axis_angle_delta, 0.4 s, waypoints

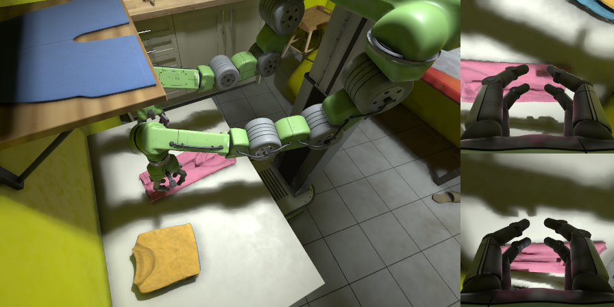R 587 -216 107, 0 0 -100, -100 -10 0, 22, tips 18 -19 146, 18 19 147, -18 19 146, -18 -19 147. L 607 40 106, 0 0 -100, 100 9 0, 27, tips 18 21 147, 18 -22 147, -18 -21 147, -18 21 147. Base. Camera 578 420 792, -26 -48 -84, -90 44 2

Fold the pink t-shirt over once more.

right position: 0.0 0.0 0.0; rotation: -0.24 0.97 0.07 0.5; gripper: 2.3; thumb: 0.0 -0.1 0.1; index: 0.0 0.0 0.0; middle: 0.0 0.1 0.1; ring: 0.0 0.0 0.0
left position: 0.0 0.0 0.0; rotation: -0.34 0.94 -0.07 0.5; gripper: 2.8; thumb: 0.0 0.0 0.0; index: 0.0 0.0 0.0; middle: 0.0 0.0 0.0; ring: 0.0 0.2 0.0
base: 4.4 5.9 -7.3
